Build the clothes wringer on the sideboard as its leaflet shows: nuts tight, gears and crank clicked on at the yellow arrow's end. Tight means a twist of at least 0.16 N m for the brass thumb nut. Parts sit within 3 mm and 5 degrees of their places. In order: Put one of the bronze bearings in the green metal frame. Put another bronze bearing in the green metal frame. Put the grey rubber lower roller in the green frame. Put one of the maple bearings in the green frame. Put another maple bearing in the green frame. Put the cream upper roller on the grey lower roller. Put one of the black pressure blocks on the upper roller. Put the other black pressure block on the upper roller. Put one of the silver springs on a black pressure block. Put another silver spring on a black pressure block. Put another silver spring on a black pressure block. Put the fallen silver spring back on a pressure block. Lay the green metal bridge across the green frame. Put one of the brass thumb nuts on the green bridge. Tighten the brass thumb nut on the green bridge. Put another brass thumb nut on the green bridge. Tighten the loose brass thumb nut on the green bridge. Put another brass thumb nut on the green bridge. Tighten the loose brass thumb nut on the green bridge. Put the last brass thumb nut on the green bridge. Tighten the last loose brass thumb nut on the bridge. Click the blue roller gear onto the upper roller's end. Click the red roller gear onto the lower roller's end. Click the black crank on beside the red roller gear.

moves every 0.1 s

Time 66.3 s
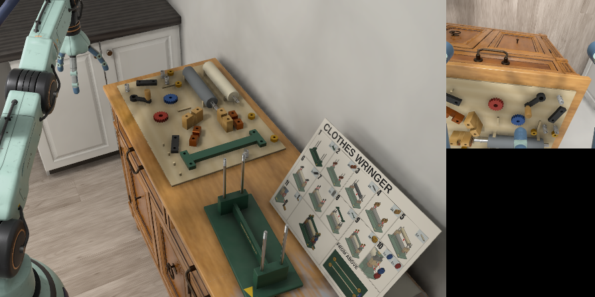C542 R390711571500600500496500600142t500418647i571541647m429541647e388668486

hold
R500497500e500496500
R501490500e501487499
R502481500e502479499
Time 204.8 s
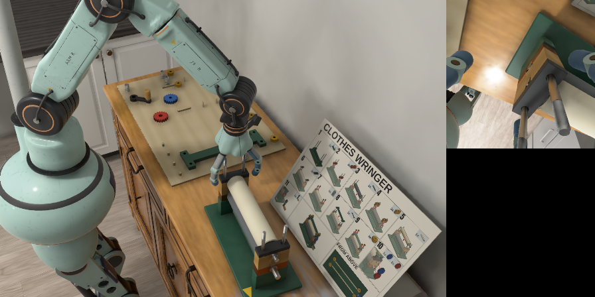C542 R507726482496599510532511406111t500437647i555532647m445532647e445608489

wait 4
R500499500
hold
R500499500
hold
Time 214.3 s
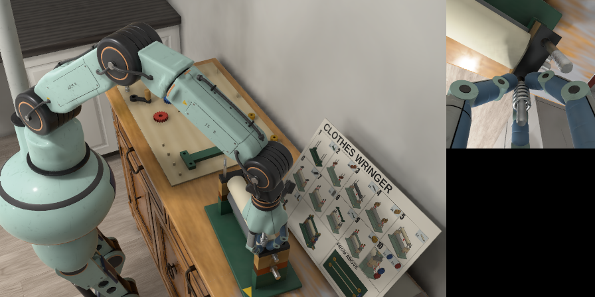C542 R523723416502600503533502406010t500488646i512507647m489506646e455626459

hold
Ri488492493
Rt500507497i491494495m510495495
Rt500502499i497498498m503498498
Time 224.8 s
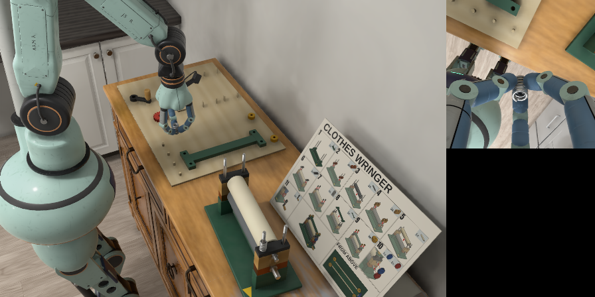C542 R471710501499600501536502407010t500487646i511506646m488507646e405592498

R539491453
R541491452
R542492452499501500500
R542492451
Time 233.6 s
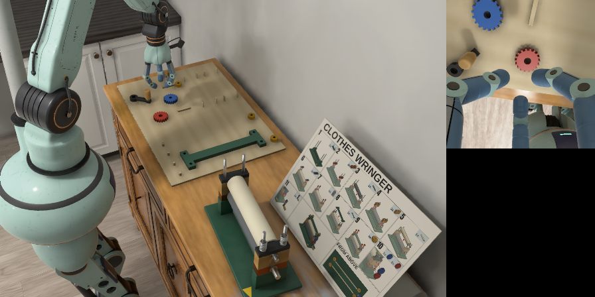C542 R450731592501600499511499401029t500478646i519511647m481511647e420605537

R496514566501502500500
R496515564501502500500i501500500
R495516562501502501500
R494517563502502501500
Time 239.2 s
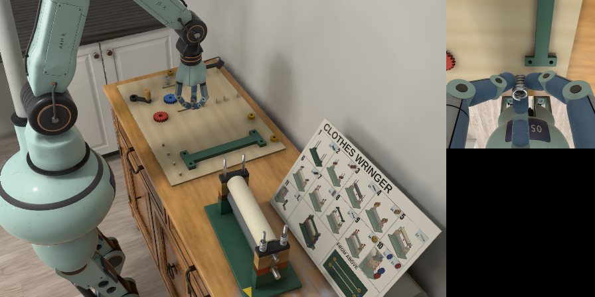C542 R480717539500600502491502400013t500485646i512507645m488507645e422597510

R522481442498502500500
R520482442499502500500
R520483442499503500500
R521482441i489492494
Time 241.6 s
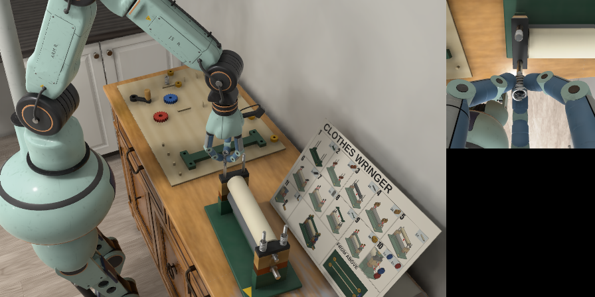C542 R503709474502600501482502402011t500486645i511506645m488506645e430599491

hold
R501501500
hold
hold
hold
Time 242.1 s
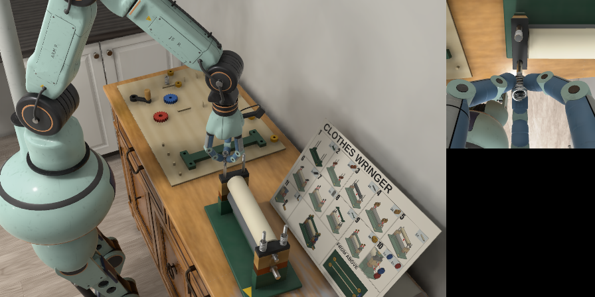C542 R503709474502600501482502402011t500486645i510506645m488506645e430599491

R500509500
R500518500
R501523500
R501524500
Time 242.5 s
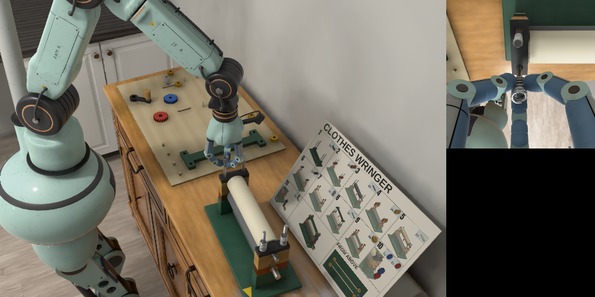C542 R503714474502600501482502402010t500486645i509506644m487505645e433601490

R501524500i493495496m511495494
R501520501
R501510501t500505498i494496497m511498495
hold
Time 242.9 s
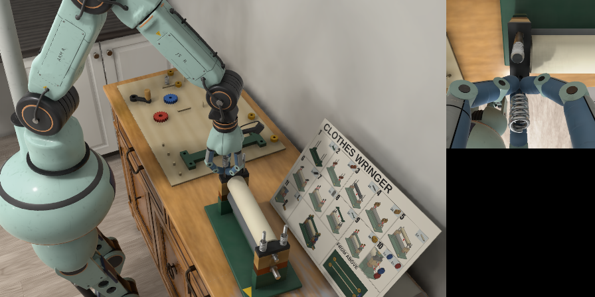C542 R503721475502600501482502402004t500490643i507504642m489503644e437603489

hold
Rt500502499i497498498m505498498
R501503500t500499500i499500500m500499500
Rt500498500i502501500m498501500
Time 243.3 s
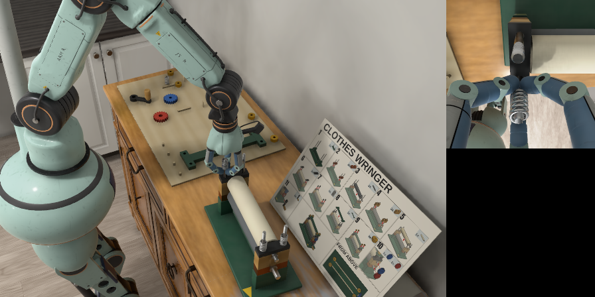C542 R503722475502600501482502402005t500490644i507504643m488503644e437603489

Rt500496500i504502500m497502500
R500501500t500496500i504502500m497502500
hold
hold
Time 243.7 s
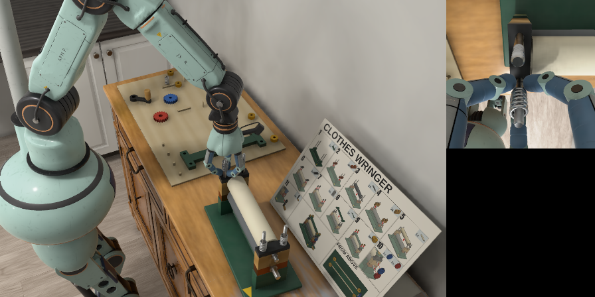C542 R503722475502600501482502402013t500485644i511506643m485505644e438603489

hold
hold
R500499500
hold
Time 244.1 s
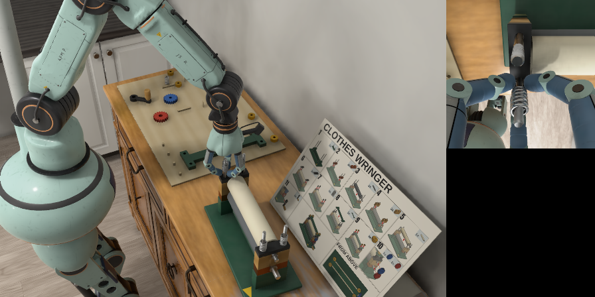C542 R503722475502600501482502402014t500485644i511507643m484505644e437603489

R500499500
hold
hold
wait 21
R499486500
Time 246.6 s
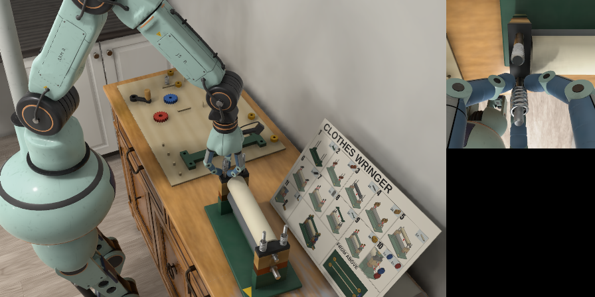C542 R503721475502600501482502402014t500485644i511507643m484506644e437603489

R499471501
R498464504
R496466510500499501500
R493479522500497501500
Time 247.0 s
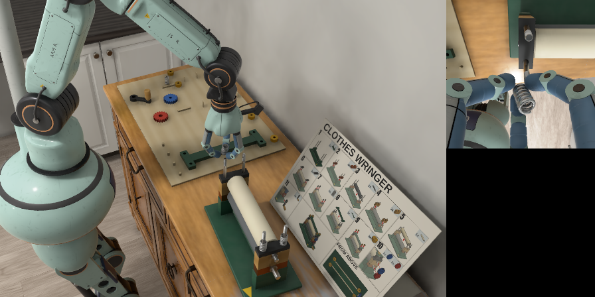C542 R502707478502600501483502402015t500485644i512507643m484506644e429599492

R490494535500496500500t500499500i500500499
R485505548500495500500
R481510555500494501500
R479512558500494501500
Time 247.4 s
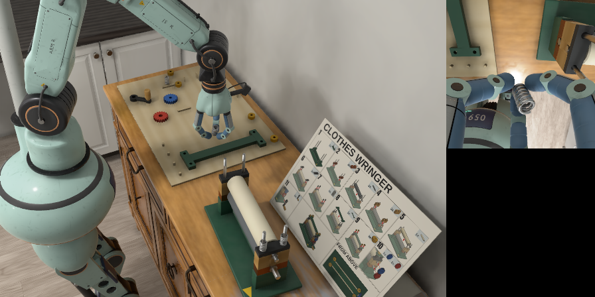C542 R495709499501600500491500400015t500484644i512507643m484506644e424596498

R480512558500494500500i500500501
R480512559501494500500
R480511559501494500500t500498501i502501502m499502501
R480511557501495501500t500496502i504502502m498504501
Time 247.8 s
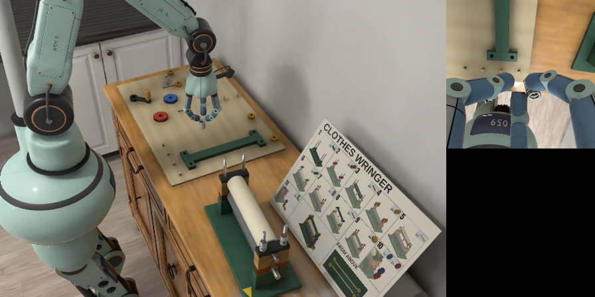C542 R486714525502600500500500400017t500483644i513508644m484506645e421596505

R479511556501494501500t500495502i505503502m497504501
R479512557501494501500i505503502m497503502
R480513559501494500500t500497501m498502501
R482513559501494500500
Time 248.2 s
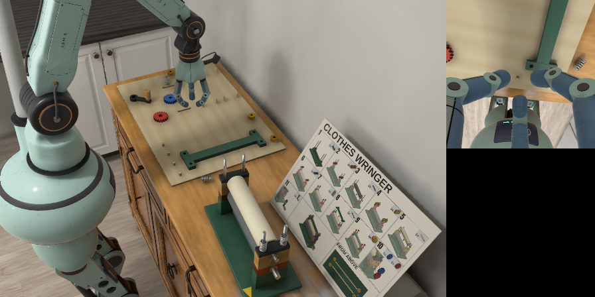C542 R477719550501600499509499400027t500478646i518510646m481510646e422598513

R482512558501494501500m500501500
R481513558501494501500
R482514558501494500500i501501500m499501500
R482514559501494500500
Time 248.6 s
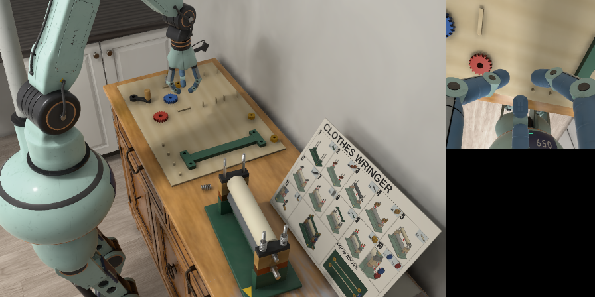C542 R470725575501600499518499402028t500478646i519511646m481511646e425603526

R481514559501494501500
R480514559501494501500
R480513558501495500500
R480512558501495500500
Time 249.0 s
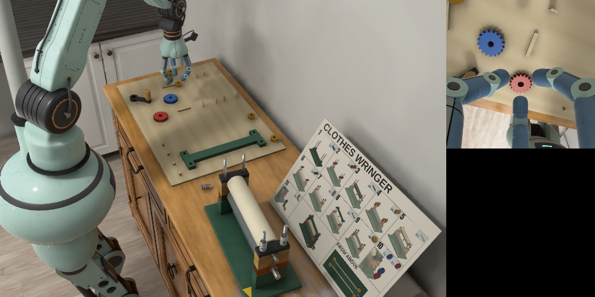C542 R461730600501600499526499403029t500478646i519511646m480511646e426611542

R481512559501494501500
R482513558501494501500
R481515558501494500500
R482517553501494500500
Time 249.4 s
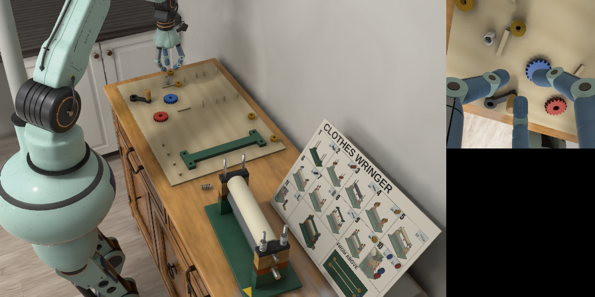C542 R453736625500600499535499406029t500478646i519511646m480511646e424623558

R485519545501495501500
R491526529
R496531515501499500500
R499527506
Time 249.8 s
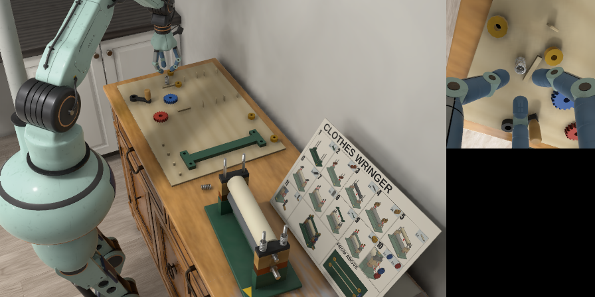C542 R449747636499600499538499408029t500478646i519511646m480511646e424636569

R500518501
R501509499
hold
hold
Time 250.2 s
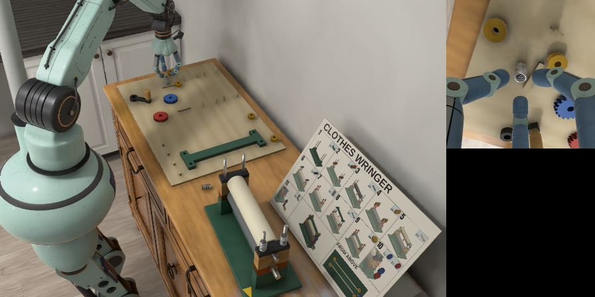C542 R449751636499600499538500407029t500478646i519511646m480511646e424638570

hold
R500511501501499500500
R500521501
R500520500
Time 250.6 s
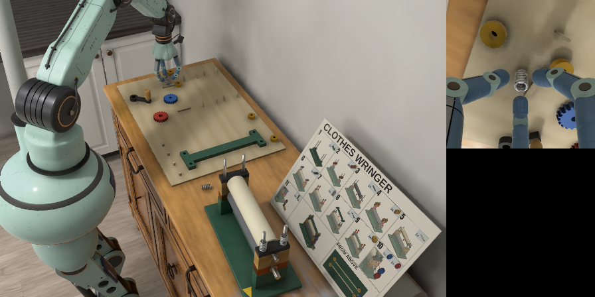C542 R449756636499600500539500408029t500478646i519511646m480511646e425640571

R500514500t500505500i495497500m505497500
R500507499501500499500t500502500i499499500m502499500
Rt500504499i494496498m506497498
R500500500500500500500t500504500i496497500m504498500
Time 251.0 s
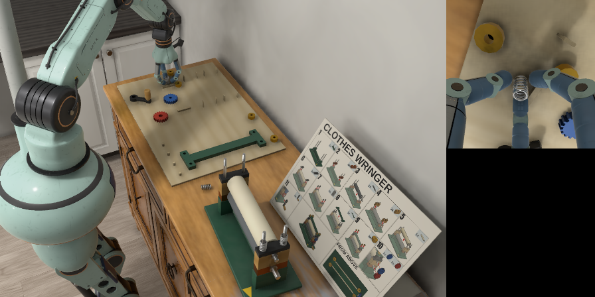C542 R449759636500600501539501408021t500481646i516509646m484509646e425642572

Ri497498500
Rt500503501i498499501m502499501
Rt500504500i496498500m504498500
Rt500502499i497498499m503498499
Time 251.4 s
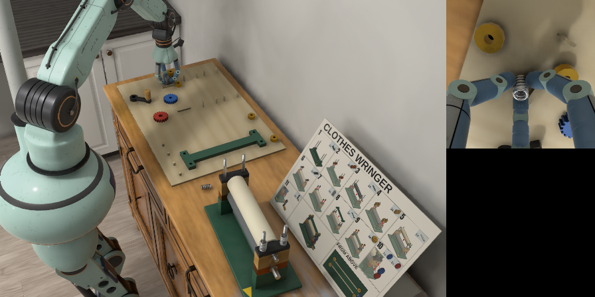C542 R449759636500600501539501408015t500485647i513507647m486508647e425642572

Rt500506496i492496495m508495495
Rt500509495i488493492m513492492
Rt500509495i488494493
Ri489495494
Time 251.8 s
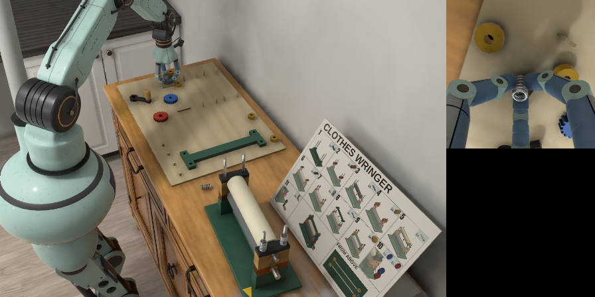C542 R449759636500600501539501408011t500486645i511506645m488507645e425642572

hold
hold
R500491500
R500483497
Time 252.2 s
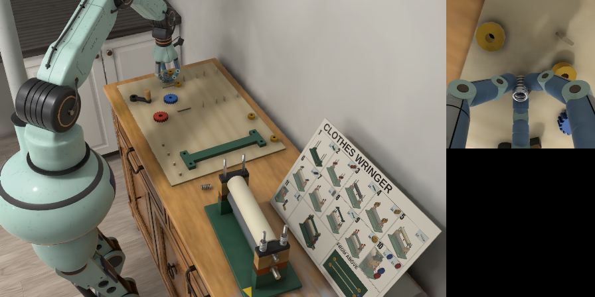C542 R449757636500600501539501408011t500487645i511506645m488507645e425642572

R505478485500499500500
R511479471500498500500
R517479458500498500500
R522480448499497500500
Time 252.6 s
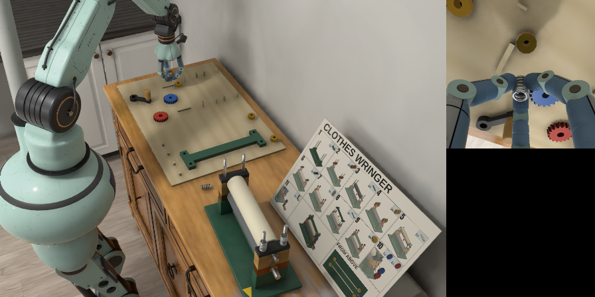C542 R455747622500600501541501409011t500487645i511506645m488507645e427630563

R523481444499497500500
R524482444499497500500
R525482445499497500500
R525482446499497500500
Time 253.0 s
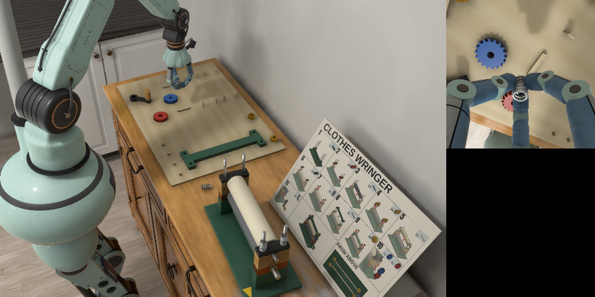C542 R465739598500600501546501411011t500487645i511506645m488507645e430617548

R525481446499497500500
R524480447499497500500
R524479447499497500500
R523480447499497500500
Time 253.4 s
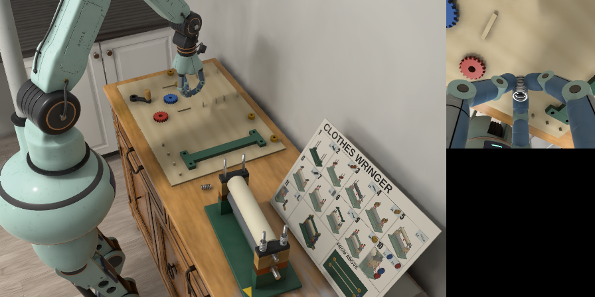C542 R475731574500600501550501413011t500487645i511506645m488507645e431608532

R524480445499497500500
R525481444499497500500
R525480443499497500500
R525480444499497500500i490495495m510492494
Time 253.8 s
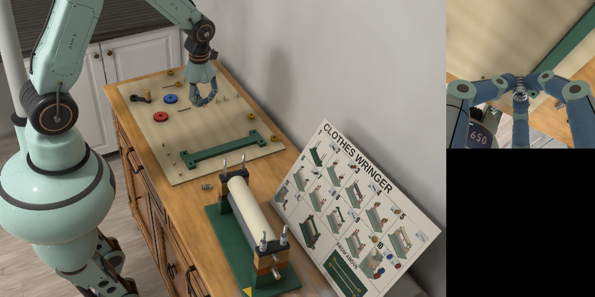C542 R485722550500600502553501415011t500487645i511506645m488507645e430602518

R525480446499497500500
R525481445499497500500
R524481444499497500500
R523481444499497500500
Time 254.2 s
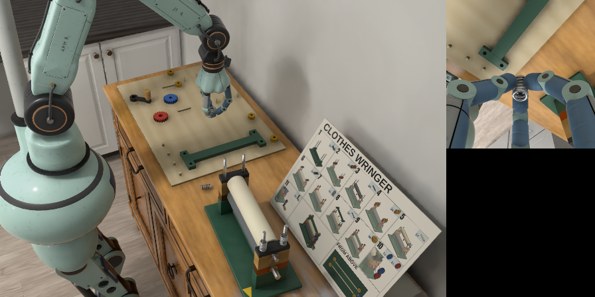C542 R496714526500600502557502418011t500487645i511506645m488506645e428599508

R523481445499497500500
R524480445499497500500
R524481445499497499500
R524482444498497499500
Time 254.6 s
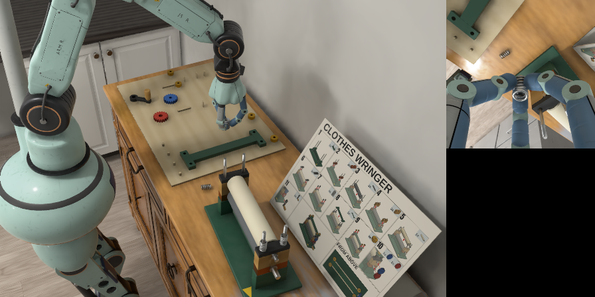C542 R505705502500600502561501421011t500487645i511506645m488506645e429599500

R524481444498497500500
R523483448499498500500
R519491459499498500500
R514501472
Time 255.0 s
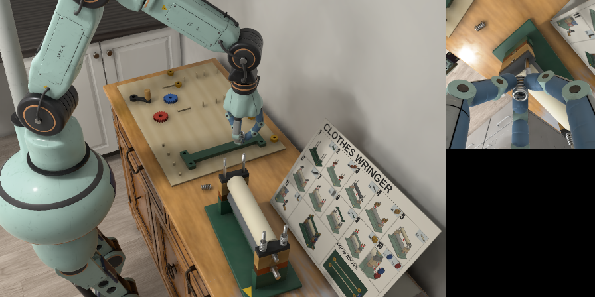C542 R514700482500600501564501423011t500487645i511506645m488506645e435601493

R509509485499499500500
R504513494
R501509499
R500503500
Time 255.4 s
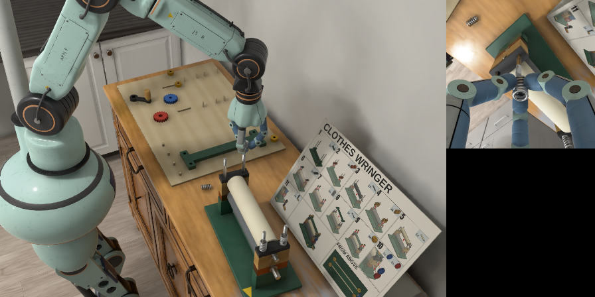C542 R515704479500600501564501423011t500487645i511506645m488506645e438603491

Ri490494495
hold
R500501500
R498504500501500499500
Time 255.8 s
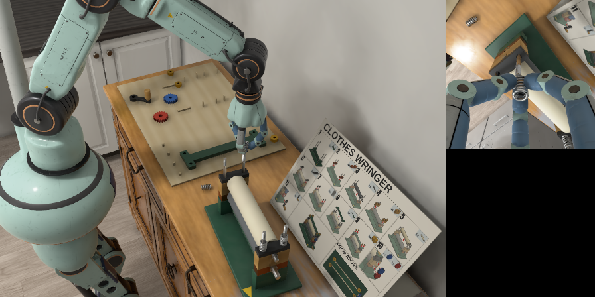C542 R515704479500600501564500423011t500487645i511506645m488506645e438603491

R497508501
R498509501501501499500
R499508501
R500504500
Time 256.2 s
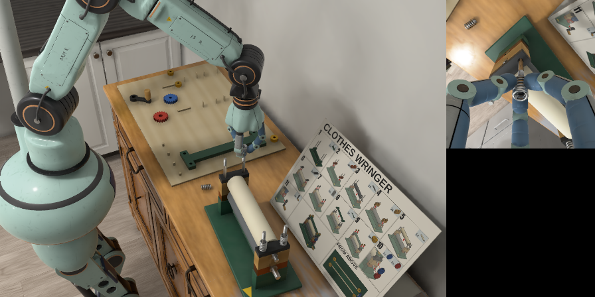C542 R514708479501600502563501423011t500487645i511506645m488506645e438603491

hold
hold
R500509500i491493494m511493494
R500519499499499500500
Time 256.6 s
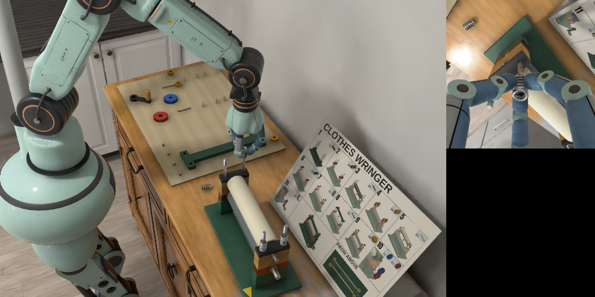C542 R514711479501600502564501423011t500486645i512506645m488506645e439604491

R500524500
R500525501
R499521501
R498515500
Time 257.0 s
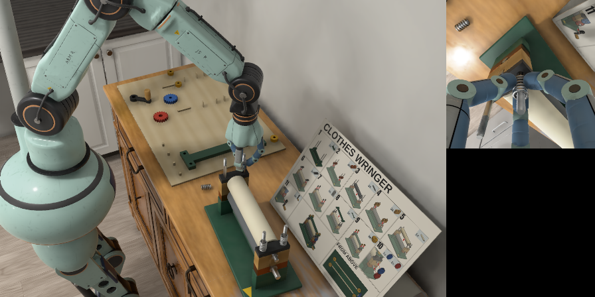C542 R514720479501600501564500423011t500486645i512505645m489507645e444607491

R499508500
Rt500508497i489494494m509492494
hold
R499500500
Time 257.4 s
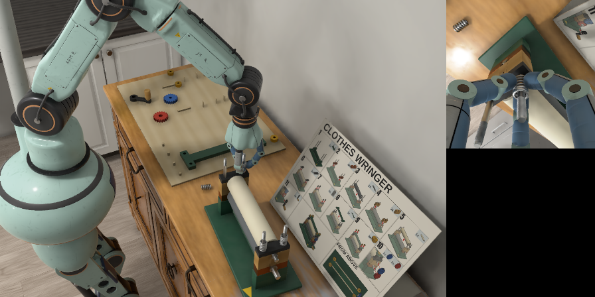C542 R514722479501600501564500423011t500487646i512506645m489507645e445607490

Rt500506497i491496496m506494496
Rt500502499i497498499m502498499
R500501501t500499500i501500500m499501500
Rt500497500i503501500m497501500
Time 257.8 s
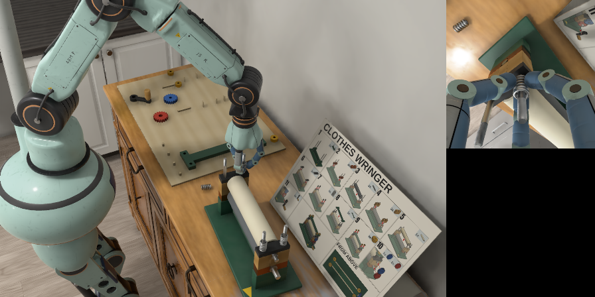C542 R514722479501600501564500423014t500486646i513506646m488508646e445607490

R500500500t500495500i504502500m496502500
Rt500493500i505504500m494503500
Rt500495501m495503501
R500500500
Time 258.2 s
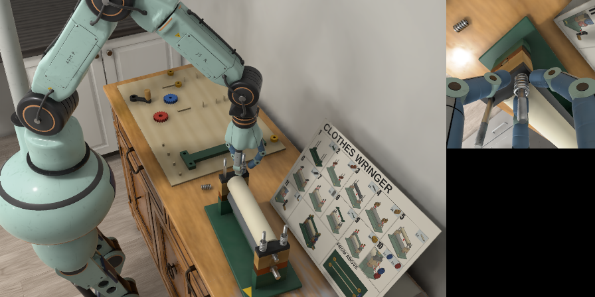C542 R514722479501600501564500423026t500479646i518510646m482511646e445607490

hold
R500499500
R500498500m499500500
Ri500501501
hold
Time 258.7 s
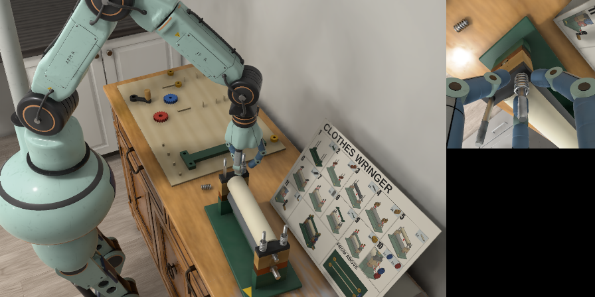C542 R514721479501600501564500423028t500478647i519511646m481511646e444607491

hold
R500486501
R500472501
R497465502500497500500
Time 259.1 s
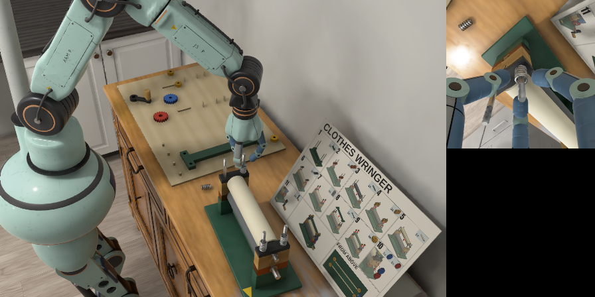C542 R514713480501600501565500424028t500478647i519511647m481511646e441605491

R493466504500492500500t500499500i501500500
R482479511499481500500
R471493519499470501500t500498500m499501500
R465504524499464501500t500499500
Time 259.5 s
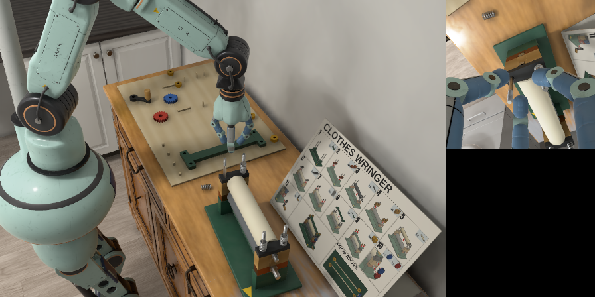C542 R505706486501600500586499449030t500477647i520511647m481511646e431600494

R464510525499462501500t500499500i501500500
R462518526500461501500
R463527525500463501500m499500500
R470540519500471501500
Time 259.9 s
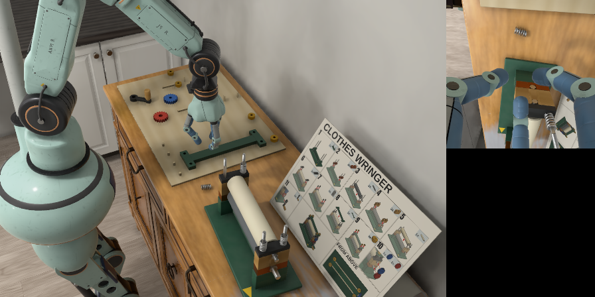C542 R489716497501600499600499503031t500477647i520511647m480512646e423596498

R480552511500481501500
R491559504500491500500
R498559500500497500500
R500553499
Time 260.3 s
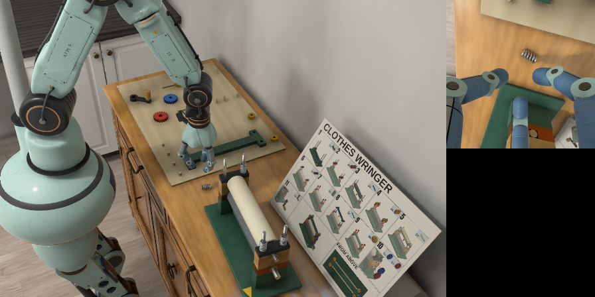C542 R485741498500600499599501516031t500476647i520511647m479512646e438603499

R500545500
R500532501
R500518501
R500508500
